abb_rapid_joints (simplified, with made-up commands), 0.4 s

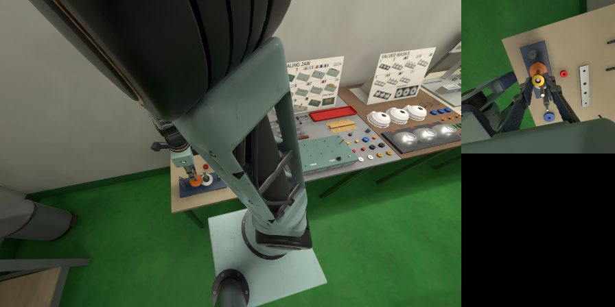R joints -71 18 -39 132 20 36 108, 304 206 142, -1 0 -100, 100 0 -1, 29. Torso joints 380. Base. Camera -11 119 704, 54 -13 -83, -23 -97 0
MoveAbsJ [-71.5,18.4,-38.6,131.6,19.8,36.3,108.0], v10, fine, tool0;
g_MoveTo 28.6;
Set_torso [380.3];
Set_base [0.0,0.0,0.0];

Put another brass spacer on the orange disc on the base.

MoveAbsJ [-66.1,24.2,-32.9,132.8,27.1,30.0,101.4], v150, fine, tool0;
g_MoveTo 17.9;
